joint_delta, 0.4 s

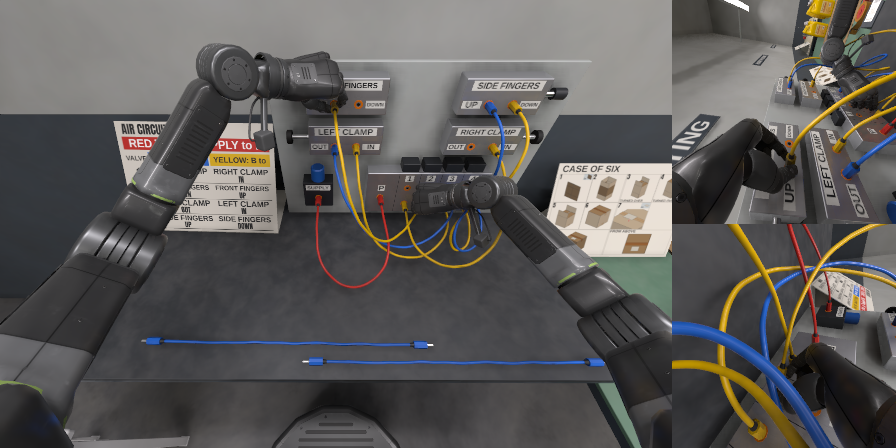R joints 44 38 -42 76 72 -49 -93, 617 -242 83, 71 -13 -69, 2 99 -17, 0, tips 28 44 120, 15 62 126, 7 45 63, -10 43 56, -22 42 51. L joints 66 18 -37 84 68 -58 -56, 613 4 370, 71 -25 -66, 2 94 -34, 1, tips 20 -35 124, 17 -57 125, 6 -45 63, -10 -43 56, -22 -42 51. Torso joints 379. Base. Head 0 48. Camera 60 0 619, 67 0 -74, 0 -100 0

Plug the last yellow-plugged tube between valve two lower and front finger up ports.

R507491501479497508491500t493529483i510456474m500500500r500500500l500500500 L505494501470502510479499t501459478i508539475r500500500l500500500 B500500500
